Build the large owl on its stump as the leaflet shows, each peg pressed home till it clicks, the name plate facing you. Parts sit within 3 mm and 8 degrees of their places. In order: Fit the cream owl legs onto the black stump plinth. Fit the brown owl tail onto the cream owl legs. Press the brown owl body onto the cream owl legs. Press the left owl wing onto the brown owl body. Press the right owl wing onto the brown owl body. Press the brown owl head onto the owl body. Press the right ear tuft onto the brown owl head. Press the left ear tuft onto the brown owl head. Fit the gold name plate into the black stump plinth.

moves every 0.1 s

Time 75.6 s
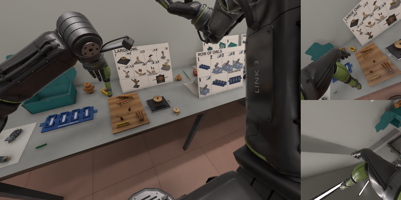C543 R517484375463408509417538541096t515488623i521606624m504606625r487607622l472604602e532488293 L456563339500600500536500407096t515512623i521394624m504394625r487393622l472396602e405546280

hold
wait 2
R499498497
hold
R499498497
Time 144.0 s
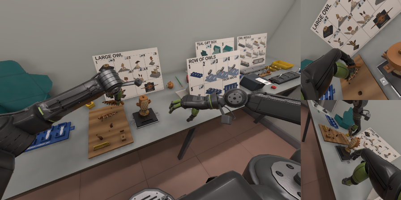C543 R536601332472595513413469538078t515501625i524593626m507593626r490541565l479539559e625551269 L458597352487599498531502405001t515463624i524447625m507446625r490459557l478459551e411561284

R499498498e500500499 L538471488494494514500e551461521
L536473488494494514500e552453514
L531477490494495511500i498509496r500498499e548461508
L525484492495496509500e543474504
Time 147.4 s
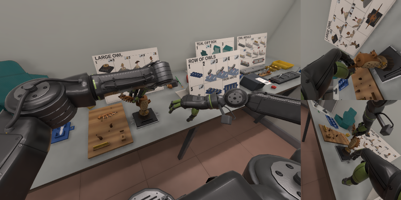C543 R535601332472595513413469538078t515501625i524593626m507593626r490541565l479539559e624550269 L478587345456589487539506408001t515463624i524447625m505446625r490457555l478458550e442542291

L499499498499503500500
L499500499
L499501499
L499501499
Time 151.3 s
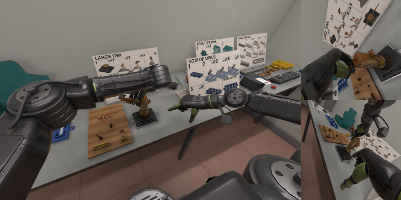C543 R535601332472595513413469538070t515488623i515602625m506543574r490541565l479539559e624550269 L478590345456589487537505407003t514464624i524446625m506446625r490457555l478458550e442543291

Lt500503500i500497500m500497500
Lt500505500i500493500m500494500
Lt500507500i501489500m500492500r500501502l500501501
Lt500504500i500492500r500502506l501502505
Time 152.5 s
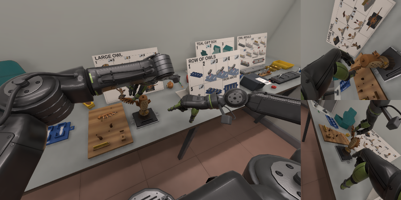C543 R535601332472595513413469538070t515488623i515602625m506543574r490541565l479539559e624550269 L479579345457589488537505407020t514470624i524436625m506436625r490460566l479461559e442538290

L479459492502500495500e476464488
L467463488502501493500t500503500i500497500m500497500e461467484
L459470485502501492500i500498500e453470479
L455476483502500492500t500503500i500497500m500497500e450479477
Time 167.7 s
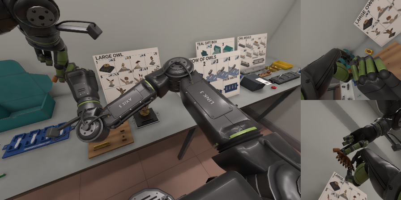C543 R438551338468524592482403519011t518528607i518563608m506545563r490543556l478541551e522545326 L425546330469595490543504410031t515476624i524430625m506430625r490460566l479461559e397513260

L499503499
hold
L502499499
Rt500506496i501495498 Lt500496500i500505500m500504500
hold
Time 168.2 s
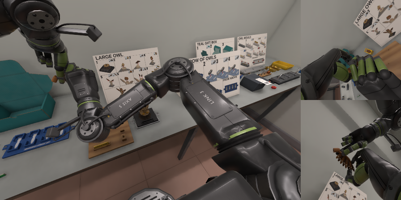C543 R438551338468524592482403519011t518528607i518563608m506545563r490543556l478541551e522545326 L425547330470595490543504410030t515476624i524431625m506431625r490460566l479461559e397513259

Lt500496500i500505500m500504500
Lt500496500i500505500m500505500
Li500505500
Lt500496500i500505500m500505500
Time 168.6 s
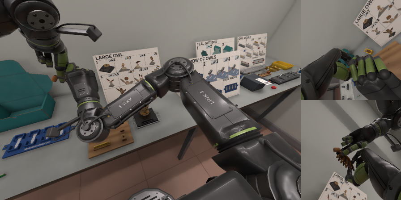C543 R438551338468524592482403519010t518529607i518564608m506545563r490543556l478541551e522545326 L425547330470595490543504410019t515471624i524437625m506436625r490460566l479461559e397513259

Lt500496500i500505500m500505500
Lt500496500i500505500m500505500
Lt500496500i500505500m500505500
Lt500496500i500505500m500505500
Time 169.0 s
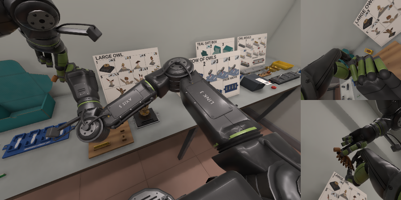C543 R438551338468524592482403519010t518529607i518564608m506545563r490543556l478541551e522545326 L425547330470595490543504410009t515466624i524443626m506442625r490460566l479461559e397513259

Lt500496500i500506500m500505500
Lt499500500i500501500m500505500
Lt500496499i499503499m500501499
Lt501487496i498506497m500503497r500500498l500500498
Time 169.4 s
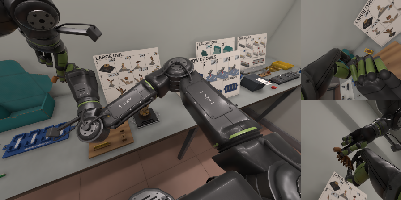C543 R438551338468524592482403519010t518529607i518564608m506545563r490543556l478541551e522545326 L425547330470595490543504410004t515466625i524446626m506447626r490460566l479461559e397513259

Lt502480493i498509496m499506496r500500497
Lt502480492i498510496m499508496l501500497
Li497511495m499509496r500500497
Rt499503498i500497499 L501499499r500500497l501499498
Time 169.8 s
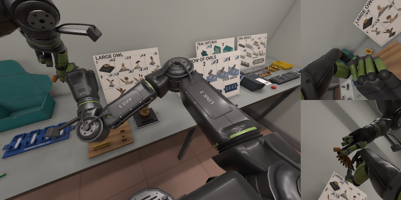C543 R438551338468524592482403519010t518529607i518564608m506545563r490543556l478541551e522545326 L425547330470595490543504410001t515463624i524446626m506446625r490460563l479460556e397513259

Rt500499500i500499500 Ll501499498
Rt500497500i500502500 Lt502481493i498511496m500508496r500500497l500500498
Rt500495500i500504500 Ll500500498
Rt499490501i499511500m500499503r500499502l500499501
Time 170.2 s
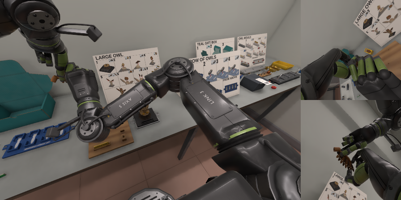C543 R438551338468524592482403519014t518526607i518566608m506545563r490543556l478541551e522545326 L425547330470595490543504410001t515463624i524447626m506447625r490460559l479460554e397513259

Rt498492501i498511500m500499506r500496503l500498505 Lr500499498l500499498
Rt498494500i499507500r500499505
Rt499498499m500500506r500499503
Rm500500506r499501505 Lr500499499l500499499
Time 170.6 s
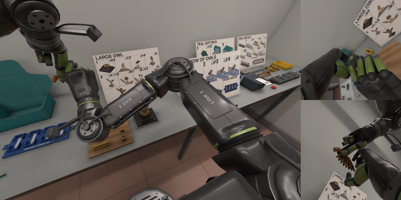C543 R438551338468524592482403519027t516517607i516576608m506543569r490541560l478539555e522545326 L425547330470595490543504410001t515463624i524447626m506447625r490459558l478459552e397513259

Rl501500502
hold
Rr500500502 Lr500499499
R503498495l500500502
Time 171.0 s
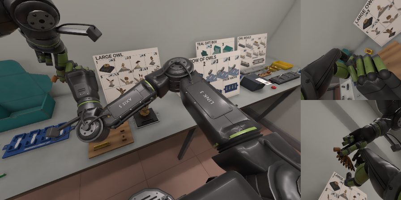C543 R438551338468524592482403519027t516517607i516576608m506543574r490541564l479539557e522545326 L425547330470595490543504410001t515463624i524447626m506447625r490458557l478458551e397513259

R505496488e500508501
R507494482r500499501e500515502
R508493480e497515500
R508493481e496512499
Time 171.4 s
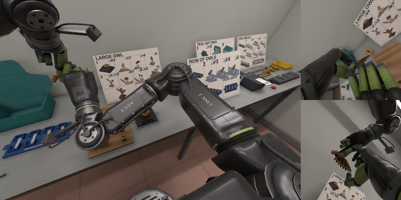C543 R440550333468524592482403519027t516517607i516575608m506543574r490541565l478539559e521549327 L425547330470595490543504410001t515463624i524447626m506447625r490458556l478458551e397513259

R507495484e498510500
R506497488e497508499
R504497491e497507499
R503497494e499505500
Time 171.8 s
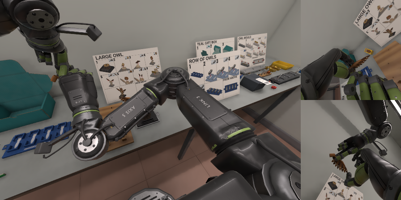C543 R442548326468524592482403519027t516517607i516576608m506543574r490540566l478539559e520553326 L425547330470595490543504410001t515463624i524447626m506447625r490458556l478458551e397513259

Lt503480492r499499499
hold
hold
R502488500e502503501
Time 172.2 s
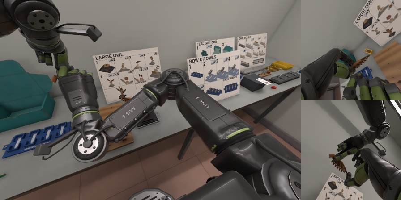C543 R442548326468524592482403519027t516517607i516576608m506543574r490540566l478539559e520553326 L425547330470595490543504410001t515463624i524447626m506447625r489457556l478458551e397513259

R507477501499499499500t500499500i500502499e508503504
R522476505494498496500e523497508 Le501500501
R536480509490497492500t499497502i499503502e539492511 Le501500500
R545486511487496490500e550494512
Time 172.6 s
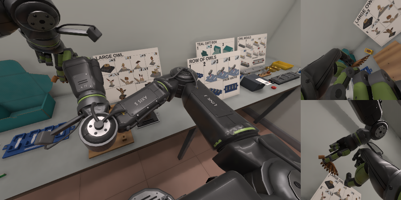C543 R451540328468534588475407527030t516516607i516578608m506543574r490540566l478539559e530552329 L425547330470595490543504410001t515463624i524447626m506447625r489457556l478458551e397513259

R549492512485495490500t499496504i499503504e555497508
R549498512485495490500e558501504
R548501512485495490500t500497505i500504505e560502500 L502500500e501501501
R547502512484496490500t500498503e561501495 L510503502502500497500e502503505
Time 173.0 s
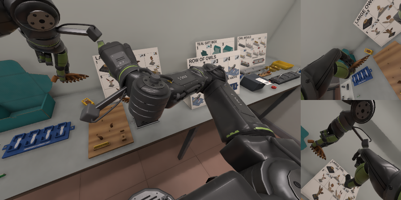C543 R472539333468558575459420544036t515512612i515582613m506543574r490540566l478539559e555552331 L425547330470595490543504410001t515463624i524447626m506447625r489457556l478458551e397513259

R547502512484496490500t500497504i500503505 L520506505503500494500
R548502513483496490500t500497503 L531510508504501492500
R548501513483497490500t500497504i500503505 L540513511505501490500
R548500513483498490500t500499504 L545516513506501488500
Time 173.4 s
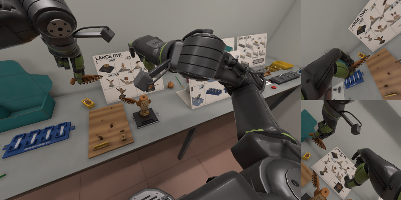C543 R493541338475579556446440559041t515508616i515586618m506543574r490540566l478539559e581553324 L438552334481598495542504410001t515463624i524447626m506447625r489457556l478458551e400516264

R547500514483498491500t500499504i500503505 L546517514507501486500e513510517
R546501513483498492500t500498504 L545517514507502486500
R546501513483498491500t500498504i500502504 L545517514506502487500
R545503513483498491500t500497504i500502503 L546517513506502487500
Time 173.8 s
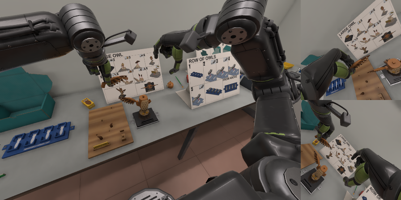C543 R515542344485593533438465570046t515506622i515589624m506543574r490540566l478539559e597553314 L460560341501600505541504409001t515463624i524447626m506447625r489457556l478458551e406521273

R545507513483499492500t498496503i500503502 L546518513507502486500
R543516513484500492500t500496501e521501481 L545518513507501486500e517515517
R540526512486500492500t501497500i500502500 L545518513506501487500e519514516
R531537509489500494500t501498500 L545519512506501487500e520518516
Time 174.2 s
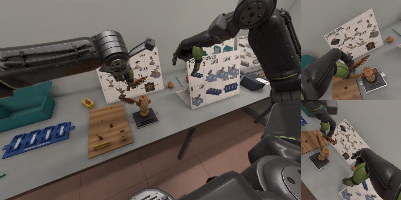C543 R535550348495600509434490575052t515501624i515593626m506543574r490540566l478539559e606554305 L481568348521597514540504408001t515463624i524447626m506447625r489457556l478458551e414528280

R522545505492500496500t500499500 L544521511506501487500e520522516
R512550502495500498500 L537523510506501489500e517521513
R505552500 L528523508505501491500
R501552499 L517521504503501494500
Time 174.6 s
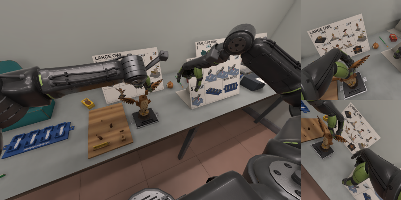C543 R542572350499600500434500575053t515500624i515593626m506543574r490540566l478539559e614556294 L498579353537591520539505408001t515463624i524447626m506447625r489457556l478458551e421537286

R499550499500501500500 L508517501
R499546498 L502513500501500499500
R499539498 L500510499
R499529499
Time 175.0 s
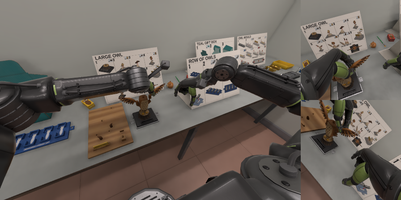C543 R542591350500600499434500575053t515500624i515593626m506543574r490540566l478539559e618555288 L501585354540589521539505408001t515463624i524447626m506447625r489457556l478458551e422542287

R499521499 L499500499t504480492i497511495m499507497
R500514498
R500509498
R499504499
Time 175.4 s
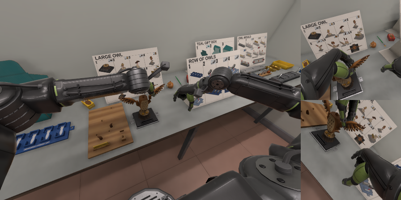C543 R542601350499600500434500575053t515500624i515593626m506543574r490540566l478539559e619555287 L501586354540589522539505408001t515463624i525447625m506446625r489457556l478458551e422542287

R499500499
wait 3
L499499498
R498498499 L498498498
L497498498
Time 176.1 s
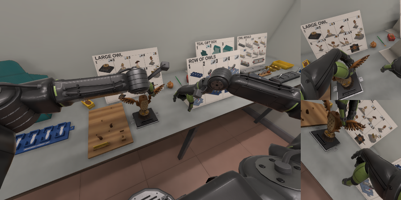C543 R542601350499600500434500576053t515500624i515593626m506543574r490540566l478539559e618556287 L501586354540589522539505408001t515463624i525447625m506446625r489457556l478458551e422542287

hold
R499499498
hold
hold
L500500498500499502500
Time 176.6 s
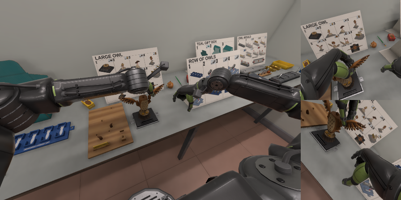C543 R541601350499600500434500575053t515500624i515593626m506543574r490540566l478539559e618556287 L500585354540589522539505408001t515463624i525447625m506446625r489457556l478458551e421542287

L501502498500499504500e508503503
L501502498e505509503
L500502498e502509502
L499501499e501506501
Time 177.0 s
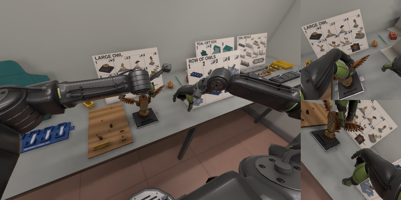C543 R541601350499600500434500575053t515500624i515593626m506543574r490540566l478539559e618556287 L501587354536591522540506408001t515463624i525447625m506446625r489457556l478458551e423544288

L499501499
L499501498
L500501498
L500502499
